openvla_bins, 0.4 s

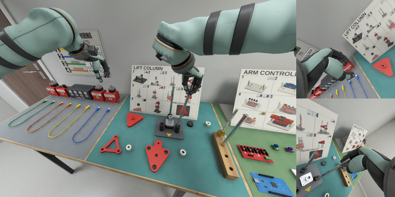R 153 -25 374, 4 80 60, 97 -18 18, 0, tips 14 38 103, 21 52 106, 6 46 105. L -192 -92 426, 4 80 60, -15 60 -79, 33, tips 13 -17 105, 20 -62 106, 5 -62 106. Base. Camera 465, -4 -80 -60

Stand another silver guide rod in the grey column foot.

128 133 132 128 128 128 0 128 128 128 128 128 128 128 128 128 128 128 128 128 128 128 103 128 128 128 128 128 128 128 128 128 128 128 128
